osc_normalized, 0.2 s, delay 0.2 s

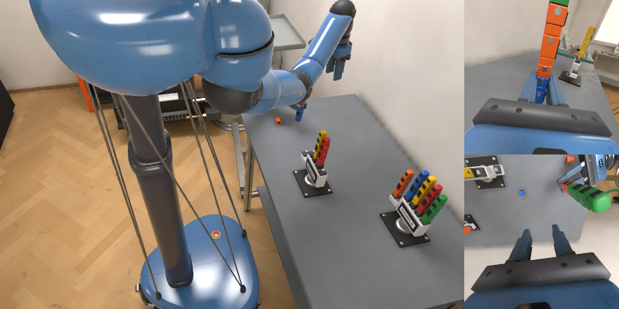R 552 208 1122, 11 1 -99, -11 99 -1, 42. L 493 290 917, 43 -90 -2, -90 -43 -1, 23. Base. Camera -36 -731 1770, 15 68 -72, 98 -22 1

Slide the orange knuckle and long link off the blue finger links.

[-0.025, -0.036, -0.126, 0.045, 0.207, -0.312, 0.10, -0.002, -0.004, 0.004, 0.000, 0.000, 0.000, 0.99, 0.000, 0.000, 0.000]
